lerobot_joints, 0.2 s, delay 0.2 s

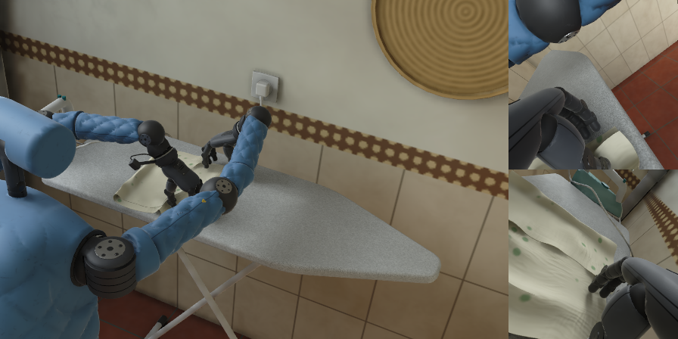R joints 106 21 -66 35 106 -91 -68, 717 -202 900, 0 0 -100, 10 99 0, 72, tips 17 1 123, 27 87 125, 6 92 124, -16 86 121. L joints 112 -6 -85 75 100 -59 -8, 496 -206 896, 0 0 -100, -3 100 0, 35, tips 17 -20 124, 26 -72 124, 6 -72 124, -15 -72 121. Torso joints 175. Camera -645 -861 1930, 77 31 -56, 42 -91 7
{"right_j1.pos": 106.0, "right_j2.pos": 20.6, "right_j3.pos": -66.4, "right_j4.pos": 34.6, "right_j5.pos": 105.5, "right_j6.pos": -90.9, "right_j7.pos": -67.8, "right_grip.pos": 75, "right_thumb_x.pos": 16.7, "right_thumb_y.pos": 1.2, "right_thumb_z.pos": 123.1, "right_index_x.pos": 27.2, "right_index_y.pos": 87.2, "right_index_z.pos": 124.8, "right_middle_x.pos": 5.6, "right_middle_y.pos": 92.3, "right_middle_z.pos": 123.9, "right_ring_x.pos": -16.1, "right_ring_y.pos": 85.6, "right_ring_z.pos": 120.8, "left_j1.pos": 111.8, "left_j2.pos": -5.9, "left_j3.pos": -84.6, "left_j4.pos": 75.0, "left_j5.pos": 99.8, "left_j6.pos": -59.4, "left_j7.pos": -7.6, "left_grip.pos": 36, "left_thumb_x.pos": 16.8, "left_thumb_y.pos": -20.0, "left_thumb_z.pos": 124.0, "left_index_x.pos": 25.8, "left_index_y.pos": -71.6, "left_index_z.pos": 124.4, "left_middle_x.pos": 5.6, "left_middle_y.pos": -71.5, "left_middle_z.pos": 124.4, "left_ring_x.pos": -14.8, "left_ring_y.pos": -71.9, "left_ring_z.pos": 121.5, "t1.pos": 175.3}

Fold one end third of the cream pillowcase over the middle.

{"right_j1.pos": 105.6, "right_j2.pos": 22.0, "right_j3.pos": -66.1, "right_j4.pos": 36.5, "right_j5.pos": 105.6, "right_j6.pos": -91.1, "right_j7.pos": -67.2, "right_grip.pos": 66, "right_thumb_x.pos": 16.7, "right_thumb_y.pos": 7.1, "right_thumb_z.pos": 123.1, "right_index_x.pos": 27.0, "right_index_y.pos": 86.8, "right_index_z.pos": 125.1, "right_middle_x.pos": 5.6, "right_middle_y.pos": 87.3, "right_middle_z.pos": 124.9, "right_ring_x.pos": -16.1, "right_ring_y.pos": 86.5, "right_ring_z.pos": 120.7, "left_j1.pos": 111.5, "left_j2.pos": -5.7, "left_j3.pos": -84.8, "left_j4.pos": 75.2, "left_j5.pos": 99.6, "left_j6.pos": -59.1, "left_j7.pos": -7.6, "left_grip.pos": 38, "left_thumb_x.pos": 16.9, "left_thumb_y.pos": -19.2, "left_thumb_z.pos": 123.7, "left_index_x.pos": 25.7, "left_index_y.pos": -72.0, "left_index_z.pos": 124.4, "left_middle_x.pos": 5.6, "left_middle_y.pos": -71.4, "left_middle_z.pos": 124.3, "left_ring_x.pos": -15.2, "left_ring_y.pos": -71.9, "left_ring_z.pos": 121.4, "t1.pos": 175.2}
